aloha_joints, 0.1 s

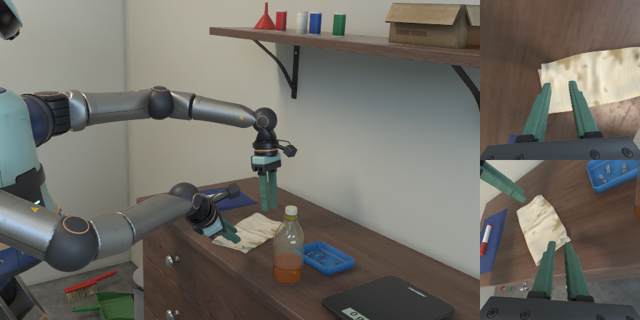R joints 67 -3 -82 70 -120 38 51, 503 232 59, 31 73 -61, 49 -68 -55, 14. L joints 91 52 -99 54 -79 77 -24, 558 440 63, 12 -9 -99, -43 -90 3, 28. Torso joints 309. Camera 727 -935 581, -17 95 -28, 98 19 3
[1.596, 0.905, -1.736, 0.949, -1.386, 1.341, -0.424, 0.35, 1.176, -0.052, -1.431, 1.215, -2.090, 0.667, 0.893, 0.17, 0.309]

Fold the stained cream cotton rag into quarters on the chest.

[1.626, 0.905, -1.752, 1.018, -1.410, 1.388, -0.350, 0.35, 1.212, -0.002, -1.456, 1.297, -2.112, 0.679, 0.824, 0.17, 0.308]
